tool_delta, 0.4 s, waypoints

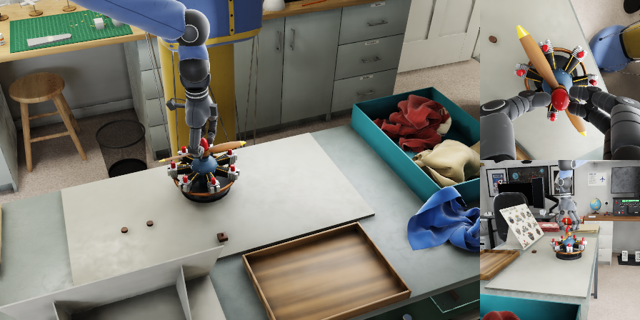R -116 857 1145, 2 100 8, 22 -9 97, 28, tips 0 -26 158, 15 24 160, -15 24 160. Base. Camera 1014, -1 62 78, 100 1 0

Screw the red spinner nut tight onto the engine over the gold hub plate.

R501499500501508410499t500501501i500499500m500499500 B500500500
